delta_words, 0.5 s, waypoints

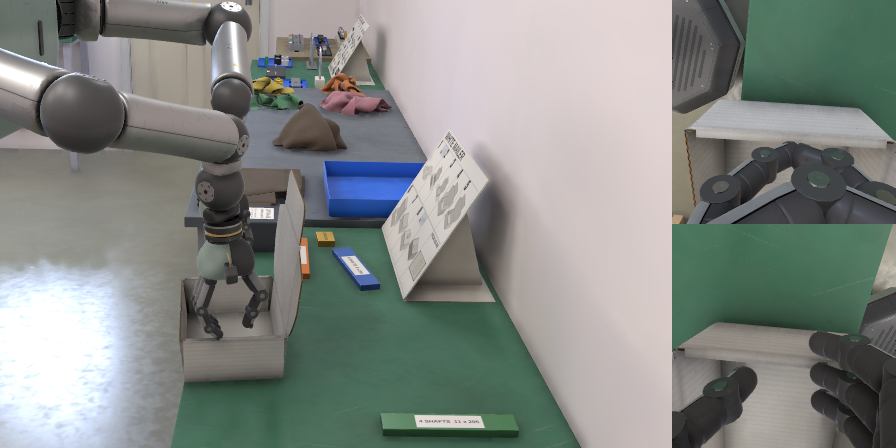R -147 648 1273, 7 100 -2, -95 7 -30, 35, tips 0 -28 145, 23 26 146, 0 26 147, -23 26 147. L -188 645 1525, 0 100 0, 99 0 14, 0, tips 0 13 141, 23 39 44, 0 5 146, -23 40 39. Base. Camera 758, 1 35 94, 100 -4 0

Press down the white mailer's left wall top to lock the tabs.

R left 1 down 2 tipaway 1 cw 9 tipleft 4t500500500i500500500m500500500r500501500 L left 1 tipaway 0t500484496i500470478m500502375r500466480 B500500500
